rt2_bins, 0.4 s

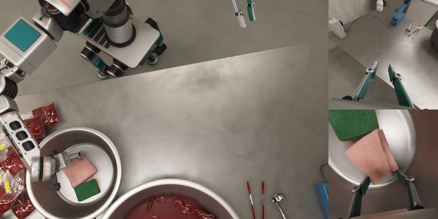R 357 -746 30, -9 18 -98, -57 -82 -9, 90. L 685 92 303, 63 -22 -74, -33 -94 0, 36. Camera 748 -588 1219, -14 21 -97, 83 55 0

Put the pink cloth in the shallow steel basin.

0 127 127 143 119 133 128 95 128 128 128 128 128 128 191
